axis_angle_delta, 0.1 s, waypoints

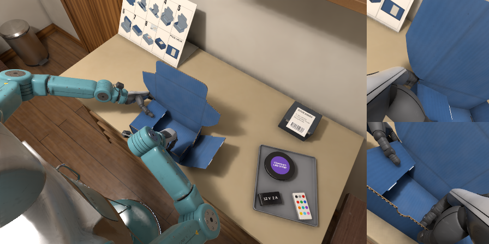R 419 -46 67, -12 -2 -99, 99 -6 -12, 3, tips 13 34 124, 20 51 125, 4 53 123. L 530 98 56, -1 -95 -32, -91 -12 40, 77, tips 20 -2 124, 21 -93 126, 4 -95 125. Base. Camera 207 -287 833, 39 29 -87, 61 -79 1

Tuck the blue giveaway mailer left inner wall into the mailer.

right position: -0.3 1.2 4.4; rotation: 0.04 -0.08 1.00 8.3; gripper: 3.1; thumb: 0.2 -1.3 0.0; index: 0.0 2.1 0.0; middle: 0.0 1.7 0.2
left position: 0.1 0.1 -0.3; rotation: 0.83 0.38 -0.40 0.4; gripper: 8.2; thumb: -0.5 0.3 0.0; index: 0.0 -0.2 0.0; middle: 0.0 -0.1 0.0
base: 0.0 0.0 0.0
